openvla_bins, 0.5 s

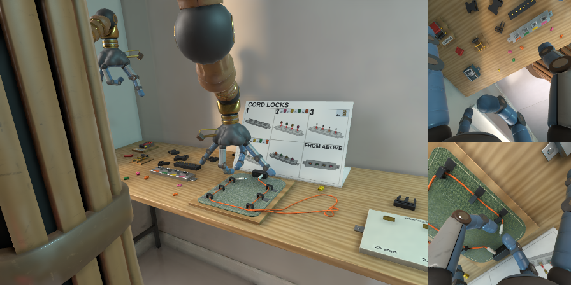R 73 104 964, 10 96 26, 59 -27 76, 19, tips 0 -19 163, 146 0 157, 0 20 163, -146 0 158. L -393 -201 1106, 8 96 27, 93 2 -36, 195, tips 0 110 179, 144 0 159, 0 -110 179, 26 0 114. Base. Camera 419, -8 -96 -27

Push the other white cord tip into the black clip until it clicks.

133 128 131 122 63 107 25 128 128 128 128 128 128 128 128 128 128 128 128 128 128 128 128 128 128 255 128 128 128 128 128 128 128 128 128 128 128 128 128 128 128
